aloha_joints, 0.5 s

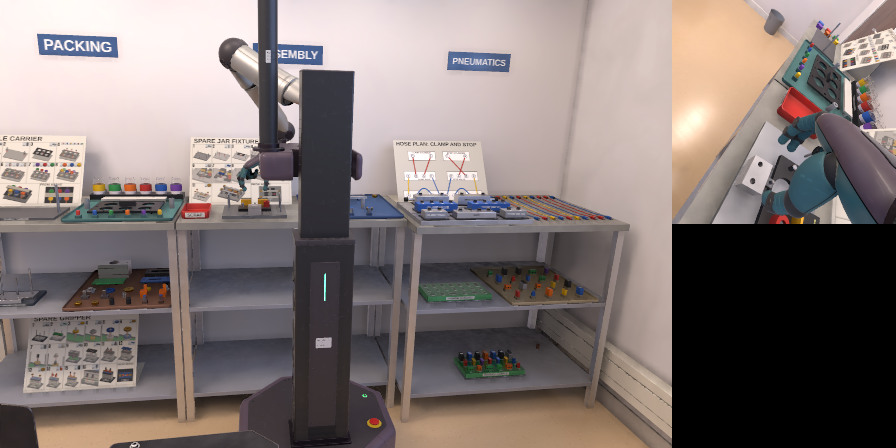R joints -55 62 -49 116 102 73 -149, 396 197 117, -1 -1 -100, 0 100 -1, 60, tips 15 9 125, 24 85 126, 6 83 125, -10 40 66, -21 39 60. Torso joints 839. Base. Camera -1489 186 472, 96 -15 -25, -15 -99 3
[-0.956, 1.083, -0.860, 2.022, 1.779, 1.279, -2.596, 0.62, 0.015, 0.009, 0.125, 0.024, 0.085, 0.126, 0.006, 0.083, 0.125, -0.010, 0.040, 0.066, -0.021, 0.039, 0.060, 0.839, 0.000, 0.000, 0.000]

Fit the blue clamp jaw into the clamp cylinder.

[-0.956, 1.082, -0.860, 2.022, 1.778, 1.278, -2.595, 0.74, 0.015, -0.012, 0.123, 0.015, 0.106, 0.124, 0.006, 0.043, 0.076, -0.010, 0.040, 0.066, -0.021, 0.039, 0.060, 0.839, 0.000, 0.000, 0.000]
